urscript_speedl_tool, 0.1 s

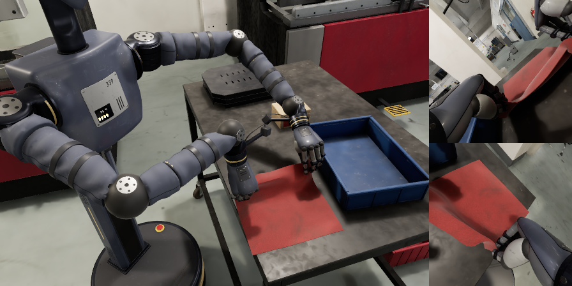R 35 706 661, -12 91 41, 38 42 -83, 0, tips 18 32 123, 19 47 124, 4 45 125, -12 47 122, -27 49 109. L 242 703 735, 12 90 -42, -11 44 89, 0, tips 16 -39 125, 23 -52 126, 3 -47 126, -13 -47 121, -27 -49 110. Camera 1616, -5 61 79, 100 8 0

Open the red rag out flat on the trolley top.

speedl(in_tool([0.007, -0.044, 0.068, 0.24, 0.02, -0.02]), a=5) # right
rq_move(255) # right
set_thumb([0.000, 0.000, 0.000]) # right
set_index([0.000, 0.000, 0.000]) # right
set_middle([0.000, 0.000, 0.000]) # right
set_ring([0.000, 0.000, 0.000]) # right
set_little([0.000, 0.000, 0.000]) # right
speedl(in_tool([0.012, 0.087, 0.025, 0.00, 0.00, 0.00]), a=5) # left
rq_move(255) # left
set_thumb([0.000, 0.000, 0.000]) # left
set_index([0.000, 0.000, 0.000]) # left
set_middle([0.000, 0.000, 0.000]) # left
set_ring([0.000, 0.000, 0.000]) # left
set_little([0.000, 0.000, 0.000]) # left
